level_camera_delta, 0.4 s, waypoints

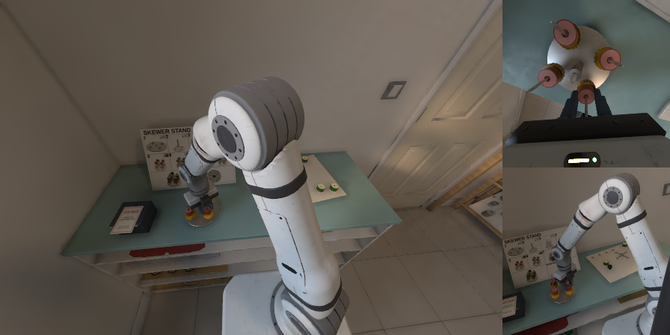R -183 594 380, 0 100 0, 80 0 60, 30. Base. Camera 671, 0 69 73, 100 0 0

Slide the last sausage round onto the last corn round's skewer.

R500500500500500500515 B500500500
